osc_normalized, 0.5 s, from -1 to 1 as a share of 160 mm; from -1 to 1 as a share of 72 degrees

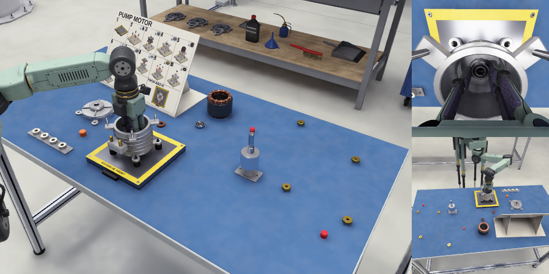R 704 -106 82, 0 0 -100, -29 -96 0, 33. Base. Camera -122 -608 796, 75 25 -61, 31 -95 0

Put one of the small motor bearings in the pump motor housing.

[-0.003, -0.005, -0.017, 0.000, 0.000, 0.000, 0.20, 0.000, 0.000, 0.000]
